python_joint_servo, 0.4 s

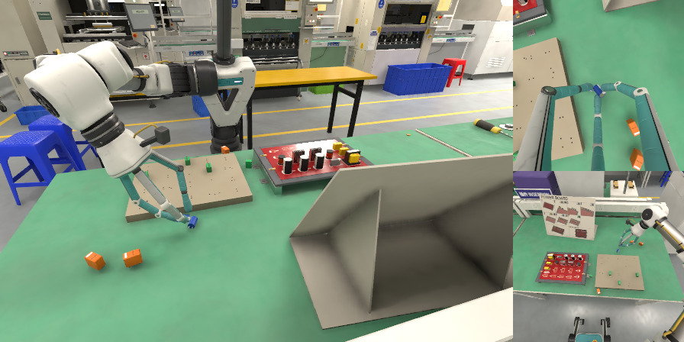R joints 129 50 -96 83 120 -83 82, 751 -243 37, 5 42 -90, 67 -68 -28, 18, tips 0 -20 199, 12 5 199, -12 5 200. Torso joints 113. Base. Camera 1189 -218 398, -81 26 -53, 30 95 0
arm.servo_j([2.260, 0.868, -1.682, 1.443, 2.093, -1.450, 1.428])
arm.gripper.move(0.018)
arm.move_thumb(0.000, -0.020, 0.199)
arm.move_index(0.012, 0.005, 0.199)
arm.move_middle(-0.012, 0.005, 0.200)
torso.move(0.113)
base.move(0.000, 0.000, 0.000)

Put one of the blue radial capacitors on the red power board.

arm.servo_j([2.340, 0.803, -1.740, 1.647, 1.912, -1.600, 1.054])
arm.gripper.move(0.003)
arm.move_index(0.003, 0.004, 0.196)
arm.move_middle(-0.003, 0.003, 0.197)
